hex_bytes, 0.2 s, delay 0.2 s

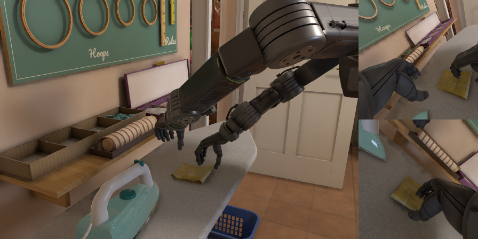R 91 439 909, -7 100 -2, -89 -5 45, 41, tips 12 13 104, 17 66 105, 3 66 105, -10 66 102, -24 68 92. L -14 328 827, 7 95 31, 50 23 -84, 40, tips 13 -13 104, 18 -65 105, 3 -65 106, -11 -66 102, -23 -68 92. Base. Camera 1366, 0 30 95, 100 0 0

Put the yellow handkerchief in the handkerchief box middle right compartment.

7F37FC8697CB80E8007FA80080080080080080080080080080080080080080080081080E7F4800800800805800800800800800800800800800800800800800800800800800800
